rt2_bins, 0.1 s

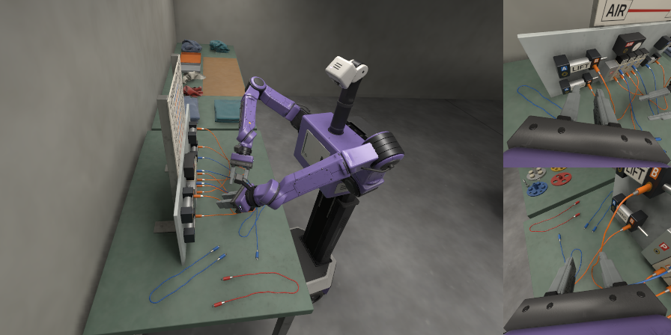R 495 15 191, 36 65 -67, 87 -49 0, 45. L 602 175 275, 59 -57 -57, -69 -72 0, 28. Base. Camera 770 781 954, -31 -71 -64, -94 33 8

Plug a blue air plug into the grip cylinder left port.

0 125 147 118 127 127 130 132 129 133 132 131 131 126 179 128 128 128
